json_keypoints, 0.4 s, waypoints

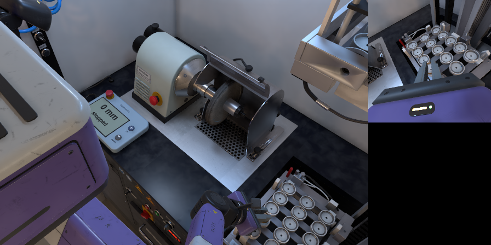R 735 -367 101, 66 -33 -67, -45 -89 0, 13. Camera 306 -436 982, 45 44 -78, 71 -71 1
{"arm": {"points": [655.1, -327.3, 181.8, 741.9, -352.6, 101.1, 727.2, -381.7, 101.1]}}

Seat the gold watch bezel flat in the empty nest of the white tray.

{"arm": {"points": [659.3, -326.2, 159.3, 746.9, -350.1, 78.8, 730.7, -382.2, 78.8]}}
